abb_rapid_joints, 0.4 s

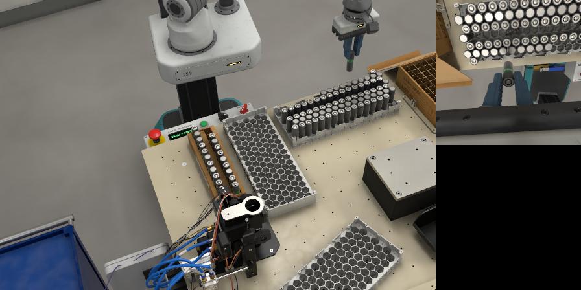R joints -48 25 95 0 60 40, 424 401 168, 0 0 -100, 14 -99 0, 17. Torso joints 430. Camera 1484 -107 1144, -65 6 -76, 21 97 -9
MoveAbsJ [-47.8,25.2,95.2,0.0,59.9,40.0], vmax, fine, tool0;
g_MoveTo 17.1;
Set_torso [430.0];

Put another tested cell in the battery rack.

MoveAbsJ [-52.0,31.4,89.5,0.3,59.2,44.0], vmax, fine, tool0;
g_MoveTo 11.2;
